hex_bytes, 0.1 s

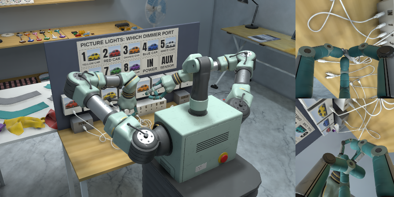R 8 695 1368, -86 51 1, 22 40 -89, 31, tips 0 28 102, 19 11 147, -19 11 146. L -113 792 1283, -14 97 20, -55 -25 80, 12, tips 0 16 132, 11 -6 132, -11 -7 132. Base. Camera 924, 0 47 88, 100 0 0

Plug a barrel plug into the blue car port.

7E781082F7F67E07FCC818008008008008008008008008007FF82A7F27B67D18B8FFF800800800800800800800800800800800800
